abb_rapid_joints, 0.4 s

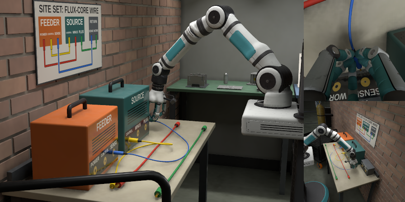R joints 23 40 93 6 37 -47, 635 -227 858, 17 0 -99, 93 33 16, 13, tips 0 -14 144, 13 -3 145, 11 11 146, -12 8 145, -7 -4 142. Torso joints 647. Base. Camera 58 1760 1359, 27 -94 -20, -96 -28 1
MoveAbsJ [23.1,40.2,93.5,5.9,37.4,-46.9], vmax, fine, tool0;
g_MoveTo 12.5;
Set_thumb [0.0,-13.5,144.4];
Set_index [13.1,-3.0,144.7];
Set_middle [10.6,10.9,145.7];
Set_ring [-11.8,7.6,144.9];
Set_little [-7.3,-3.5,141.5];
Set_torso [646.6];
Set_base [0.0,0.0,0.0];

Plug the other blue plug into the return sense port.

MoveAbsJ [21.8,44.5,85.4,5.1,41.1,-44.8], vmax, fine, tool0;
g_MoveTo 0.0;
Set_thumb [0.0,-9.1,141.9];
Set_index [5.5,-1.8,140.7];
Set_middle [2.7,3.6,139.9];
Set_ring [-2.2,3.2,139.8];
Set_little [-5.2,-1.8,140.4];
Set_base [0.2,0.0,0.0];
